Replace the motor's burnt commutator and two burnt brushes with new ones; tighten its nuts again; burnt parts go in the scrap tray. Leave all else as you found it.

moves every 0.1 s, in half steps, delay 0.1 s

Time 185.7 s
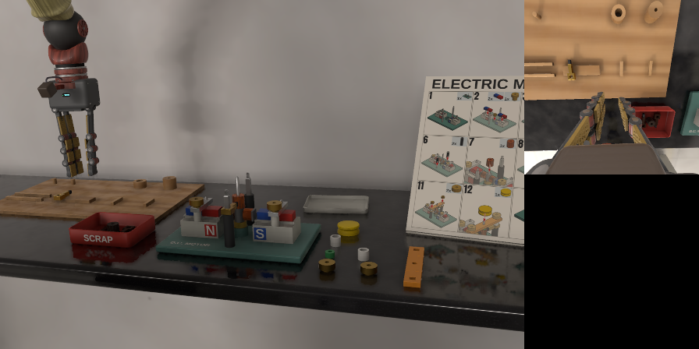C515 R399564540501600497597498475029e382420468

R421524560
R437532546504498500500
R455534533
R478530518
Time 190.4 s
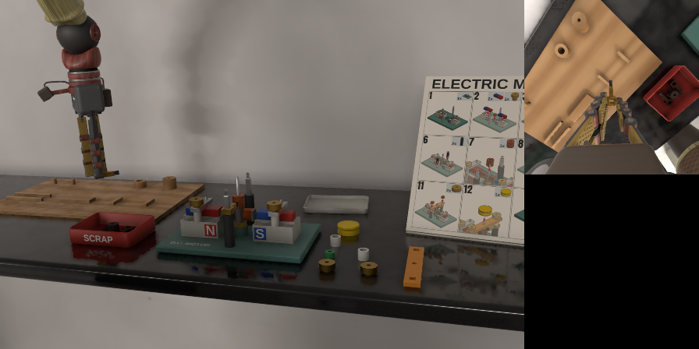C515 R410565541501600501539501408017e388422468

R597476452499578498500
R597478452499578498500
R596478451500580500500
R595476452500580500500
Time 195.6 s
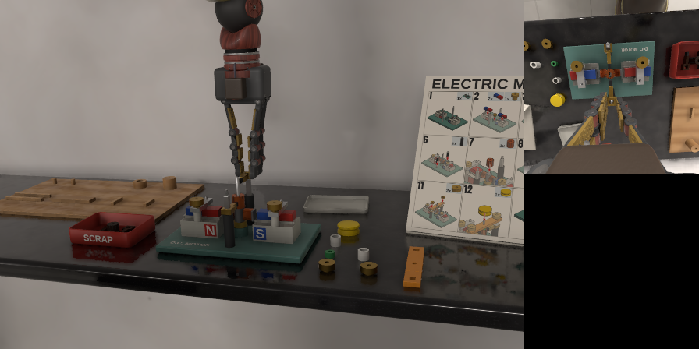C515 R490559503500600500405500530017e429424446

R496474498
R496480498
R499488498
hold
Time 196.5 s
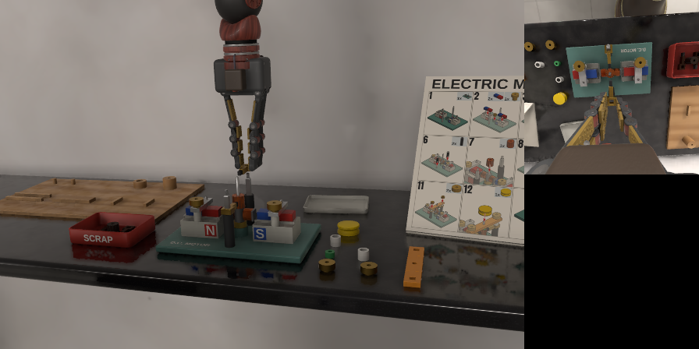C515 R490555503500600500405500530017e428422446

R496502498
R498504497
R498506497
R499506498
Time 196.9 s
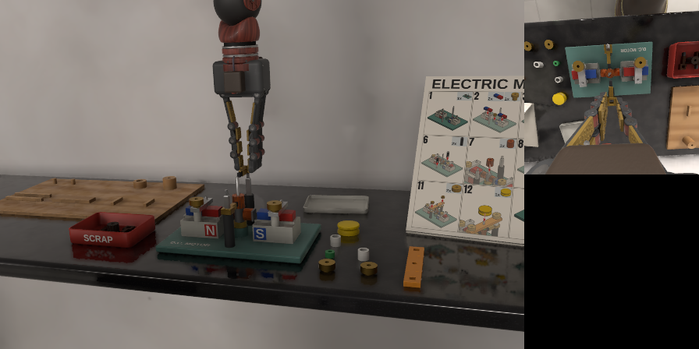C515 R490556503500600500405500530017e428423446

R497508499
R496506498
R496506498
R498506497
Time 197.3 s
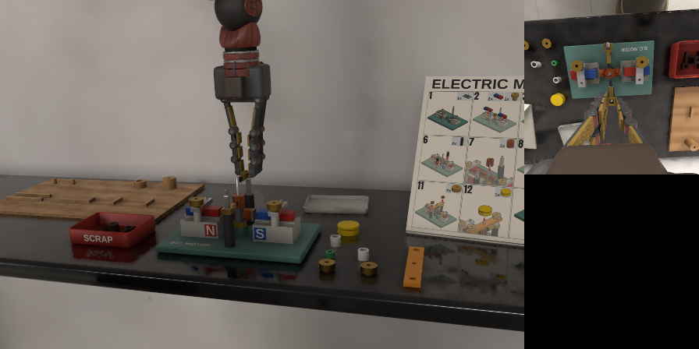C515 R490558503500600500405500530017e428424446

R498508497
R496508498
R496508498
R496506498
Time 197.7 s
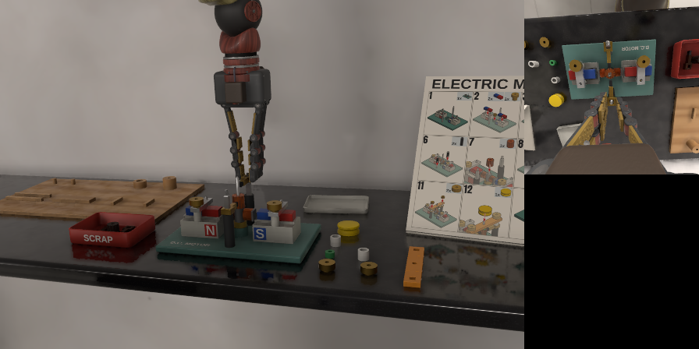C515 R490560503501600501405500530017e429425447

R495506496
R495506496
R495508496
R495510496
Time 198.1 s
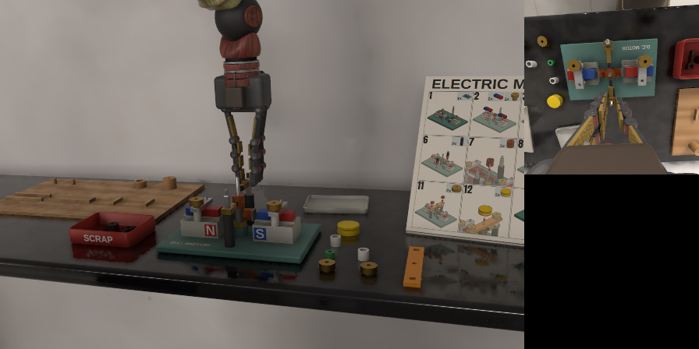C515 R490562503501600501405501530017e429426447

R496510498
R496508498
R495508496
R495508496
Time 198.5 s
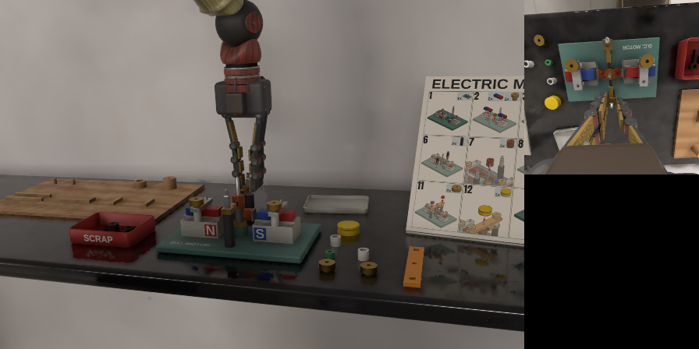C515 R490565503501600500405500530017e430428448

R495506496
R495504496
hold
hold
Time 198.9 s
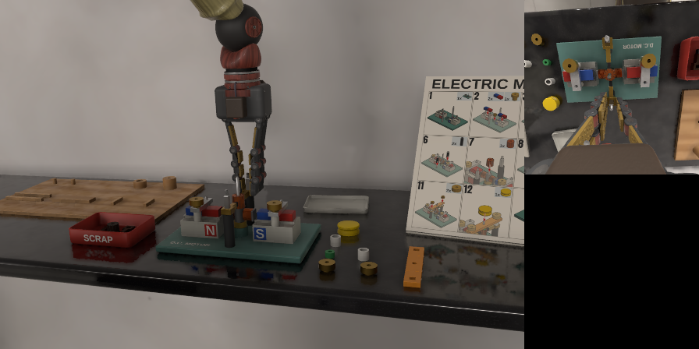C515 R490567503501600501405501530017e430429448

R498496497500500500500
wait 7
R498496497500500500514
R498496497500500500509
hold
hold
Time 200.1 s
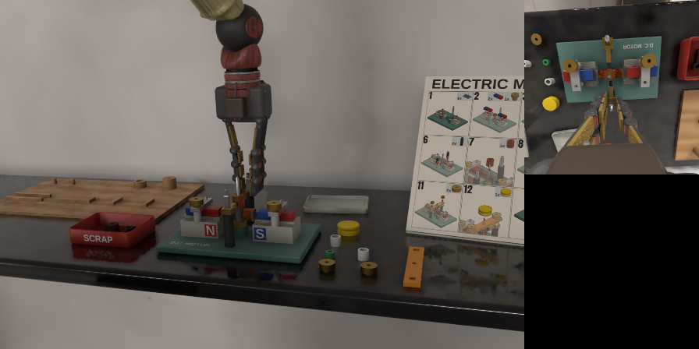C515 R490567503501600501405500530018e430429448

hold
hold
hold
R497484499
R496464498
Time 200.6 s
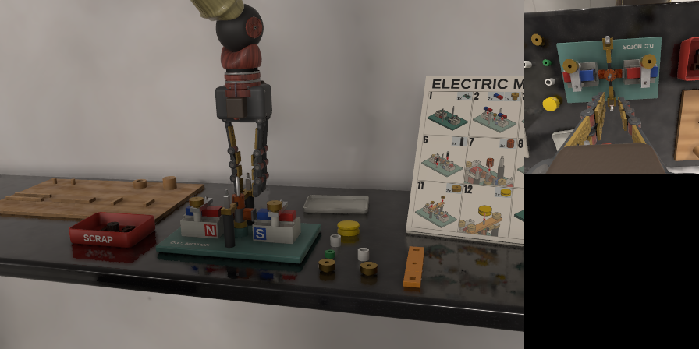C515 R490567503501600501405500530027e430429448

R496442498
R496432498
R511440487500472500500
R527460468500432500500
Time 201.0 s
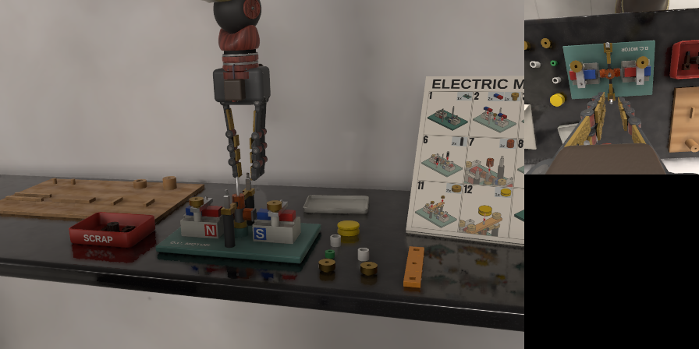C515 R490557503501600501405501530027e428423446

R543480451498406501500
R551492445498396501500
R551498445500394500500
R549498446500394500500
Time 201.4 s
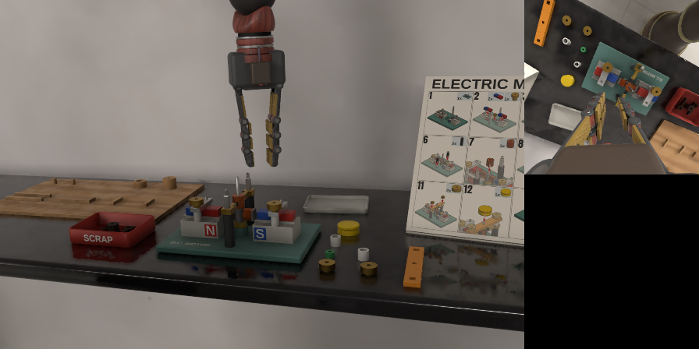C515 R498552494500600500404500470027e431421441

R549500446499392498500
R549506446499392498500
R546516448499394498500
R545526450500394500500
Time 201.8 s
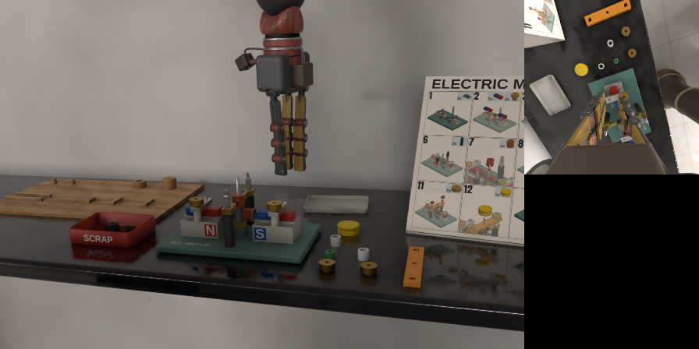C515 R509553483500600500453501412027e437423435

R538540454500394500500
R532550460501394497500
R526556466501394497500
R524558470499392498500
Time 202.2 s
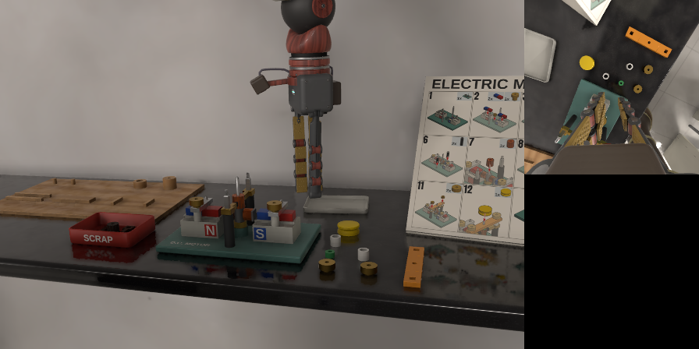C515 R518562474500600501529501404027e444430432

R520560475499398498500
R515558482501406497500
R509546488501426497500
R500528493499450498500
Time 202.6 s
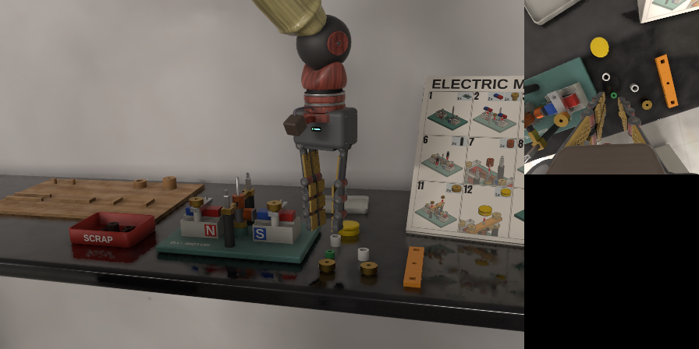C515 R523575469500600500586500449027e450440431

R498512497499474498500
R497502499502490499500
hold
hold
